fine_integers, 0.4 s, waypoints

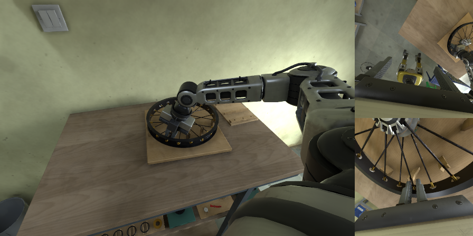R 453 -298 75, 26 18 -95, -83 -45 -32, 12. L 400 48 510, 0 0 -100, 0 -100 0, 110. Base. Head -39 39. Camera 106 -54 510, 60 -49 -63, -63 -77 0
45319,-29844,7545,-24442,14443,-1906,1238,40019,4782,50983,31414,28,17,11000,0,0,0,-6862,6810

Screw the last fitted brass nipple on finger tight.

45692,-29611,7637,-28233,18899,3865,1238,40047,4791,50982,31408,29,9,11000,-7,11,2,-6839,6804
